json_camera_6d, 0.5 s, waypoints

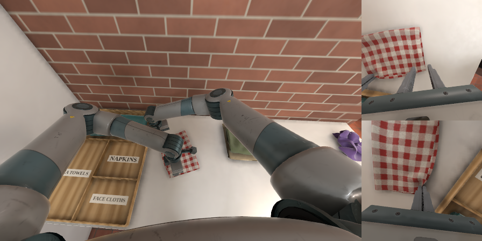R -124 126 864, 8 61 79, -95 28 -13, 3. L -30 257 688, 0 63 78, 30 74 -60, 41. Base. Head -7 51. Camera 1577, 0 -63 -78
{"right": {"position": [-0.124, 0.126, 0.864], "rotation": [0.301, 0.740, -0.601, -0.950, 0.285, -0.126], "gripper": 0.003}, "left": {"position": [-0.030, 0.257, 0.688], "rotation": [0.955, -0.228, 0.190, 0.297, 0.741, -0.602], "gripper": 0.041}, "base": [0.000, 0.000, 0.000], "head": [-0.114, 0.884]}

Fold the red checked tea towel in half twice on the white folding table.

{"right": {"position": [-0.121, 0.119, 0.855], "rotation": [0.301, 0.741, -0.600, -0.951, 0.280, -0.132], "gripper": 0.006}, "left": {"position": [-0.031, 0.257, 0.687], "rotation": [0.955, -0.227, 0.191, 0.297, 0.742, -0.601], "gripper": 0.041}, "base": [0.000, 0.000, 0.001], "head": [-0.114, 0.884]}
